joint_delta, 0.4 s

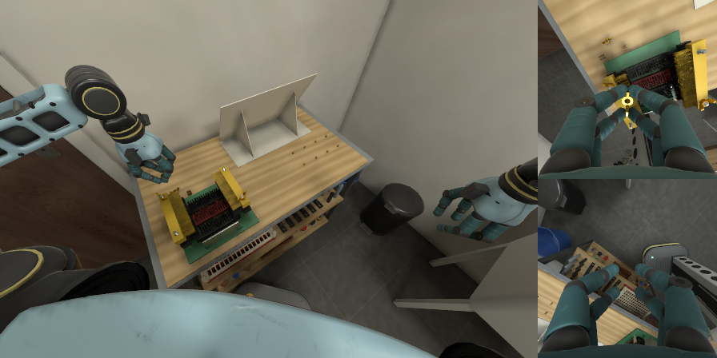R joints 77 91 -68 127 -85 97 43, 355 -351 233, 0 0 -100, -99 11 0, 20, tips 18 -18 131, 19 18 131, -19 18 131, -19 -18 131. L joints 59 92 -51 129 96 -96 149, 350 349 233, 0 0 -100, 37 -93 0, 0, tips 19 8 130, 19 -7 131, -19 -8 131, -19 7 131. Torso joints 681. Base. Head 11 54. Camera 123 14 611, 57 12 -81, 20 -98 0

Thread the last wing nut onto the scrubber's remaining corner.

R500500500500500500501501t500500500i500500500m500500500r500500500 L500501500500501501499500t500491496i500515492m500516492r500484492 B500500527 E499500
